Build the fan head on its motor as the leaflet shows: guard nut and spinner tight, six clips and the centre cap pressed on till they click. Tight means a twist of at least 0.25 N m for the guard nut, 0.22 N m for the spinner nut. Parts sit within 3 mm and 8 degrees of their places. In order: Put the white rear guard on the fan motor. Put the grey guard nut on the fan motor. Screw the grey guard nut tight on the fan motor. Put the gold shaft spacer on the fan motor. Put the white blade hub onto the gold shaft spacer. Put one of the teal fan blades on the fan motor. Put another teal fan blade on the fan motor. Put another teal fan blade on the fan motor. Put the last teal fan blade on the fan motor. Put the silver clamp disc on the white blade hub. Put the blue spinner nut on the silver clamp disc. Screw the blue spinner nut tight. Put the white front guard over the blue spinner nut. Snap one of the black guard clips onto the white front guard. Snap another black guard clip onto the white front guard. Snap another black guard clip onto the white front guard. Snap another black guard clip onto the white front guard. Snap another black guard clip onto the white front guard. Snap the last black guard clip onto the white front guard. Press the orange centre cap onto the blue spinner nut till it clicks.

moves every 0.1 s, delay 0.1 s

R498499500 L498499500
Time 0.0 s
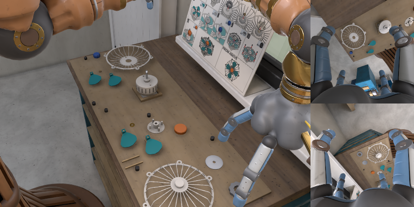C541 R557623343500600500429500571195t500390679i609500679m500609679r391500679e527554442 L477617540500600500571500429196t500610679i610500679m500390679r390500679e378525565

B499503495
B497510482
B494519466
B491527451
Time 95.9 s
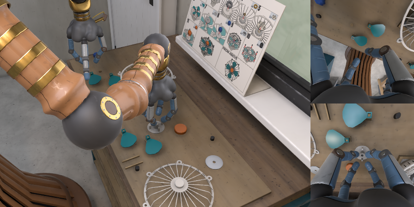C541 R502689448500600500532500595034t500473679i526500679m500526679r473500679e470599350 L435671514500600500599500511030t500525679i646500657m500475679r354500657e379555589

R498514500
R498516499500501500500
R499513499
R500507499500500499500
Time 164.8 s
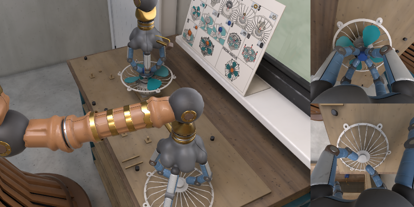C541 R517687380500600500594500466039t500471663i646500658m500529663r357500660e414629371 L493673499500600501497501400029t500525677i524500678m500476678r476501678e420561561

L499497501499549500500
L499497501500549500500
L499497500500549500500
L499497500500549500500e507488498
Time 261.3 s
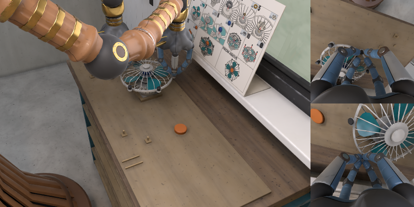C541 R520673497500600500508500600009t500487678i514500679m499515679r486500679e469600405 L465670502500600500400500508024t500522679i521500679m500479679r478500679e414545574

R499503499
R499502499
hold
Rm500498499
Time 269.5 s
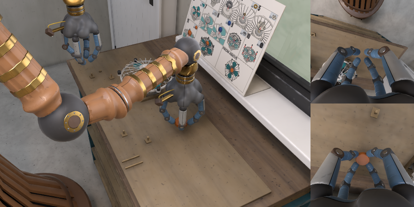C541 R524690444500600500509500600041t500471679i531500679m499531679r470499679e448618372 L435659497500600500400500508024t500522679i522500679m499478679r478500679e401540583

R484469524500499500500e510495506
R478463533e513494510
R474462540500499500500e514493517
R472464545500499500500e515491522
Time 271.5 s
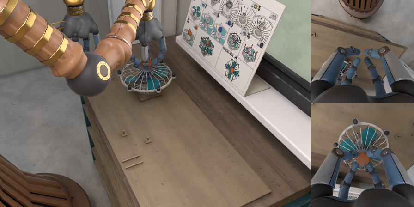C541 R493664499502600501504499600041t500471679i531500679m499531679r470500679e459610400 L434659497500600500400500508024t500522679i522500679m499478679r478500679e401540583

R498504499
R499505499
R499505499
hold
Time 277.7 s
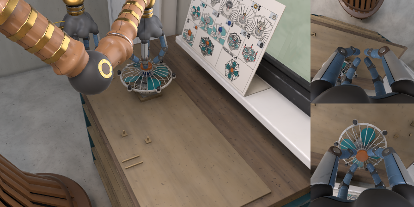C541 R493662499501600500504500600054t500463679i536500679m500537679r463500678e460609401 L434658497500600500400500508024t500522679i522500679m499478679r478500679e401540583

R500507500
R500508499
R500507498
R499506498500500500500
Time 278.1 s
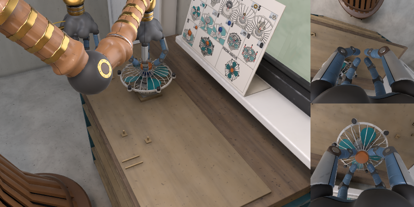C541 R493665499500600500504500600056t500462679i538500679m500538679r462500678e459609401 L435659497500600500400500508024t500522679i522500679m499478679r478500679e401540583

R499503498
hold
hold
R500500498t500506500i495500500m500494500r505500500
R500501498t500512500i489500500m500488500r510500500
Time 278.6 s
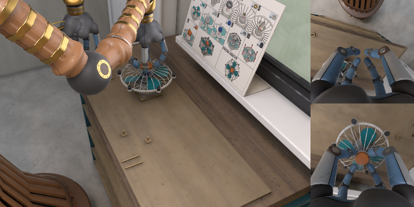C541 R493666499500600500504500600056t500462679i538500679m500538679r462500678e459609401 L435658497500600500400500508024t500522679i522500679m499478679r478500679e401540583

Rt500513500i488500500m500487500r511500500
Ri488500500m500488500r512500500
Rt500503498i497500498m501496498r501500499
Rt500506496i493500496m501492495r504500497
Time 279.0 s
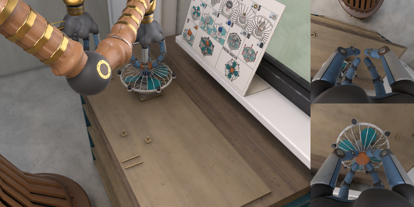C541 R493667499500600500504500600041t500470681i531500681m499531681r470500680e459609401 L434658497500600500400500508024t500522679i522500679m499478679r478500679e401540583

hold
Rt500505497i495500497m501494496r503500498
Rr502500499
hold
R499497499
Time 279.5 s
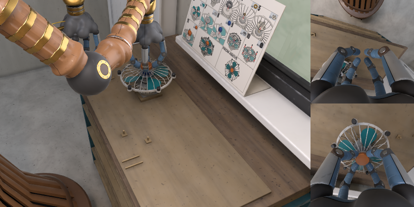C541 R493667499500600500504500600041t500470679i531500679m500531679r469500678e459609401 L435659497500600500400500508024t500522679i522500679m499478679r478500679e401540583

R499495499
R499492499i495499498m501493497r504500498
R499490499t500506498i494499498m500492497
R500489498
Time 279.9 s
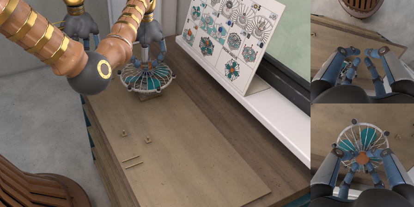C541 R493665499500600500504500600036t500472678i528500678m500528678r471500678e459609401 L435659497500600500400500508024t500522679i522500679m499478679r478500679e401540583

R500491498i497500499r502500499
R500494498r502500500
Rt500501502i499501502m500501503r500500502
Rm500501503r500500502
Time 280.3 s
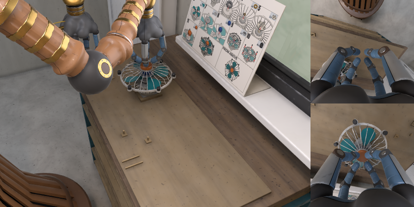C541 R493662499500600500504500600028t500476677i525500677m500523676r474500677e460609401 L434659497500600500400500508024t500522679i522500679m499478679r478500679e401540583

Rt500502501i499500502m500499502r501500502
Ri497500500m500497500r504500500
R499499499t500495500i503500500m500503500r499500500
Rt500489500i510500500m500510500r493500500
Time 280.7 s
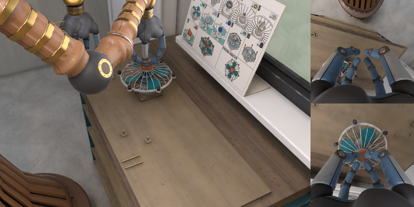C541 R493662499500600500504500600025t500478679i523500679m500523679r475500679e460609401 L435659497500600500400500508024t500522679i522500679m499478679r478500679e401540583

R499499500t500485500i515500500m500515500r487500500
hold
R500501499
R500505498
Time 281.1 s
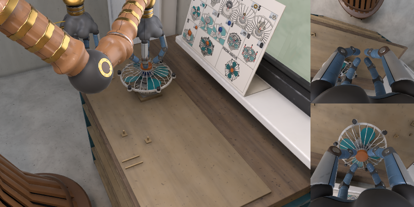C541 R493662499500600500504500600054t500463679i537500679m500536679r464500678e460608402 L435659497500600500400500508024t500522679i522500679m499478679r478500679e401540583

R499508498
R499508498
R500507498
R500506499
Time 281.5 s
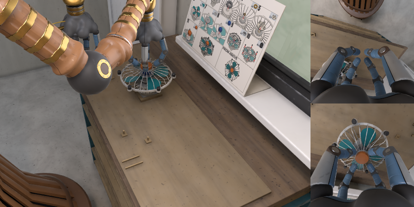C541 R493666499500600500504500600056t500462679i538500679m500538679r462500679e459609401 L435659497500600500400500508024t500522679i522500679m499478679r478500679e401540583

R499505499
hold
hold
hold
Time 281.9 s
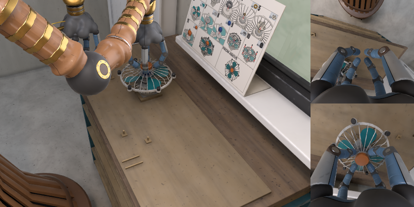C541 R493668499500600500504500600056t500462679i538500679m500538679r462500679e459610401 L435659497500600500400500508024t500522679i522500679m499478679r478500679e401540583

R500500498
hold
R500500498
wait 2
R500499498t500503500i497500500m500497500r503500500
R500498497t500509500i491500500m500491500r508500500
Rt500512500i488500500m500488500r511500500
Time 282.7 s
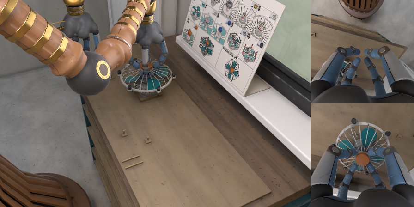C541 R493667499500600500504500600054t500463679i537500679m500537679r463500679e459610401 L435659497500600500400500508024t500522679i522500679m499478679r478500679e401540583

Rt500512500i488500500m500488500r512500500
Rt500501499i498500499m500498499r502500499
Rt500503497i494500496m501494496r504500497
Rt500504496i492500495m501492495r506500496
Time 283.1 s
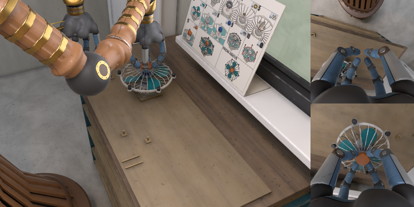C541 R493667499500600500504500600039t500471679i530500680m500530680r471500679e459610401 L434659497500600500400500508024t500522679i522500679m499478679r478500679e401540583

Rt500505498i492500497m500492497r507500497
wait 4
Rt500505498
hold
R500499499
R500498499
R499498499
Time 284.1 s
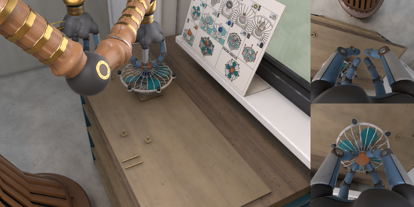C541 R493667499500600500504500600040t500471679i530500679m500530679r470500679e459610401 L434659497500600500400500508024t500522679i522500679m499478679r478500679e401540583

R499497499t500505498i494500497m500493497r505500498
hold
Ri493500497r506500498
Ri492500496m500492496r507500497
Rt500507497i491500496m500491496r508500497
Rt500505498i493500497m500493497r506500497
Rt500502499i498500499m500498499r502500499
R500499499t500499500i501500500m500501500r499500500
Rt500499500i502500500m500501500r499500500
R500500499t500498500i502500500m500502500r498500500
R500501499t500498500i502500500m500503500r497500500
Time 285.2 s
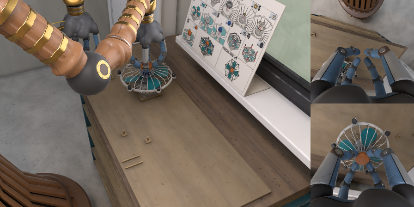C541 R493667499500600500504500600044t500468680i532500679m500532679r469500679e459609401 L434659497500600500400500508024t500522679i522500679m499478679r478500679e401540583

R500502499t500496500i504500500m500504500r496500500
hold
R499500498i502500500
hold
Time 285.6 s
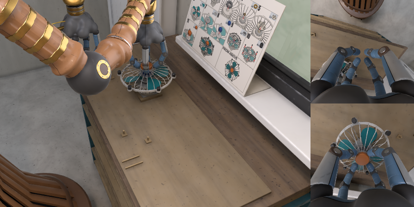C541 R494667499500600500504500600051t500464680i536500679m500535679r465500679e459609401 L435659497500600500400500508024t500522679i522500679m499478679r478500679e401540583

hold
Rm500501500
hold
hold
R499499499
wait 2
Rt500500499m500499500
hold
Rt500507500i494500500m500494500r506500500
Rt500512500i488500500m500488500r512500500
Rt500512500i487500500m500487500r513500500
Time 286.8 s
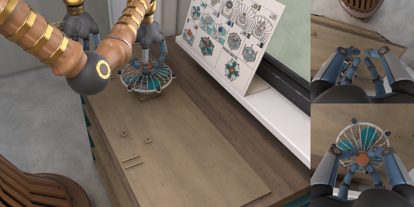C541 R493667499500600500504500600047t500467679i534500679m500534679r467500679e459610401 L435659497500600500400500508024t500522679i522500679m499478679r478500679e401540583

Rt500501498i498500498m500497498r502500498
Rt500509494i488500493m500488493r512500493
Rt500514491i480500488m500480488r520500488
Rt500515493i479500490m500479490r521500490
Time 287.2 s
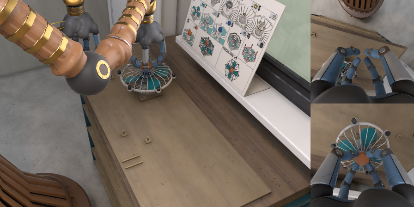C541 R493667499500600500504500600035t500472678i528500678m500527678r473500678e459609401 L434659497500600500400500508024t500522679i522500679m499478679r478500679e401540583

Rm500482491r518500491
hold
hold
hold
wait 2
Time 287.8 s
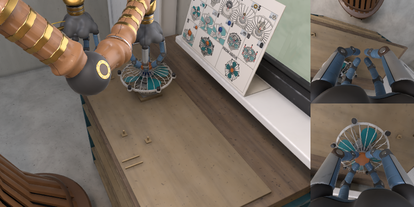C541 R493667499500600500504500600034t500473678i527500678m500527678r473501678e459609401 L434659497500600500400500508024t500522679i522500679m499478679r478500679e401540583

hold
Ri481500490
R499498498
R499497498
R499496499
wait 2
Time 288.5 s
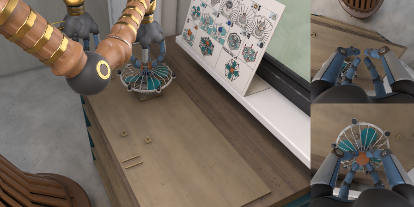C541 R493667499500600500504500600038t500471679i529500679m500529679r471501679e459610401 L435659497500600500400500508024t500522679i522500679m499478679r478500679e401540583

R499496499t500518491i475500487m500475487r525499487
Rt500526485i465500478m500465478r535499478
R500496499t500527485i463499477m500463477r537499477
hold
